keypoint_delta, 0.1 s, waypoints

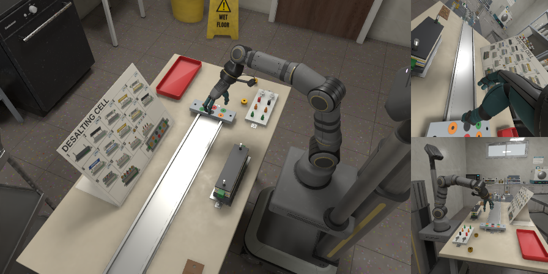R 41 896 805, 0 100 0, -84 0 -55, 66, tips 12 0 104, 18 79 106, 4 78 105. Base. Camera 1033, 0 80 60, 100 0 0

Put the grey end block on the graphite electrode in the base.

R491520552482500514517501486t500500500i500500500m500501500 B500499500
